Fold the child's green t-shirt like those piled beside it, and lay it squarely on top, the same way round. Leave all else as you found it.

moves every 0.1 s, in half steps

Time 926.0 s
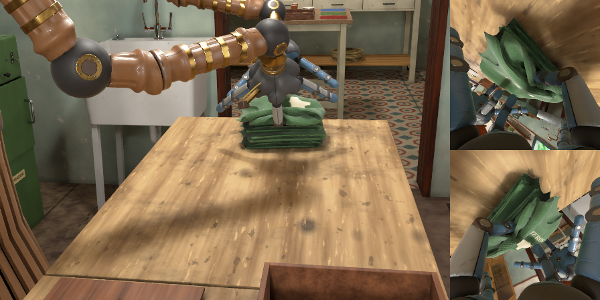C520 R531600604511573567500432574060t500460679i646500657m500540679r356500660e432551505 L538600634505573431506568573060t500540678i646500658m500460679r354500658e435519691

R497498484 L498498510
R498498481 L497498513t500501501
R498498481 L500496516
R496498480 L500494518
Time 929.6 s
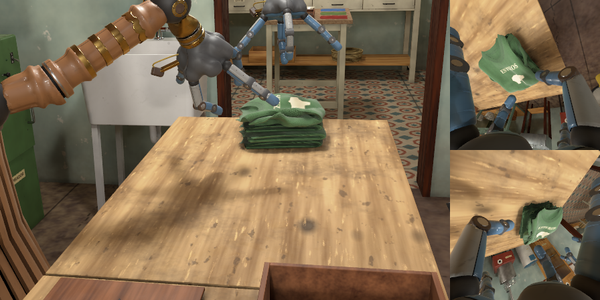C520 R499583575538580547555440558070t500455679i646500657m500545679r356500660e385566500 L542575645503595470496530595064t500541679i646500658m500458679r354500658e443491703

L490506482508502501500t500494500m500510500e515490493
L492508481508502501500t500494500m500505500e518490490
L493510479510500500500t500490500m500509500e520494489
L494514477511500501500t500494500m500505500
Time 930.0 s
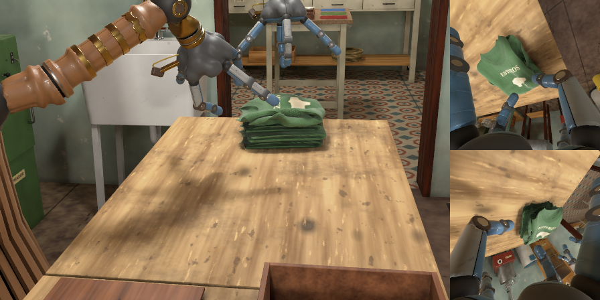C520 R499583575538580547555440558070t500455679i646500657m500545679r356500660e385566500 L540577642503597475497525597049t500534679i646500658m500465679r354500658e445489702

L492516475511502501500t500492500m500510500
L494520477513502503500t500494500m500511500
L493522479514502501500t500490500m500513500
L492524481514502501500t500496498m500505498
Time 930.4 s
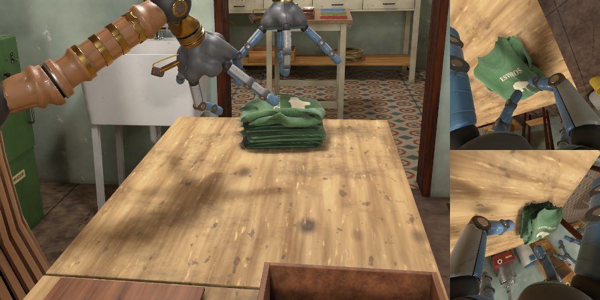C520 R499583575538580547555440558070t500455679i646500657m500545679r356500660e385566500 L539582637501599485498515599027t500524680i646500658m500477680r354500658e450488698

L492526484514502501500t500487494i497500502m500516491r505500504
L493526485514502501500t500495500i500500499m500504500r499500500
L493530488514502501500t500494498i499500501m500509496r502500501
L494534489510502500500t500489493i494500505m500518489r506500505e521506478
